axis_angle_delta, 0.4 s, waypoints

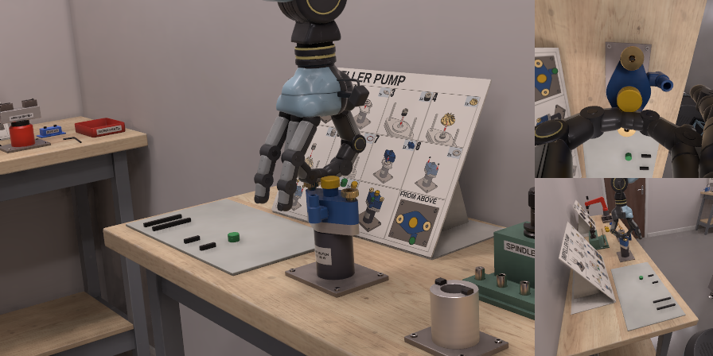R 683 -431 999, 0 0 -100, -96 -28 0, 0, tips 0 -12 157, 30 93 177, 0 3 157, -30 93 177. Base. Camera 225 -1652 1334, 28 93 -24, 95 -31 -8

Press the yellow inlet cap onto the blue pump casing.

position: 0.0 -0.2 1.3; rotation: 0.04 0.01 -1.00 0.5; thumb: 0.0 1.4 -0.9; index: 0.0 0.1 0.0; middle: 0.0 -1.8 -1.2; ring: 0.0 0.1 -0.1
